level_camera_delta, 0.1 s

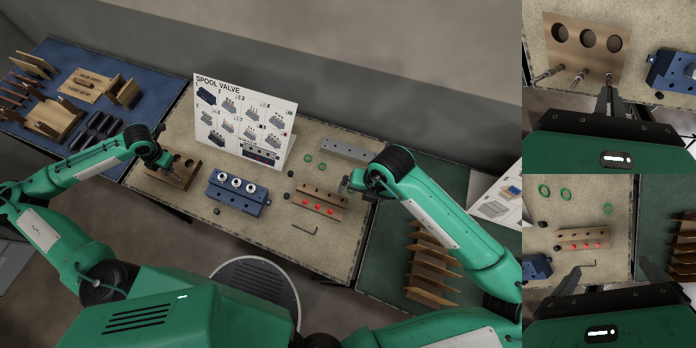R 251 708 228, 0 100 0, 95 0 -31, 110. L -397 795 372, 0 100 0, 91 0 -40, 7. Base. Camera 942, -6 92 39, 100 7 0

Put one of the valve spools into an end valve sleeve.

R500500500 L500482500500500500493 B500500500
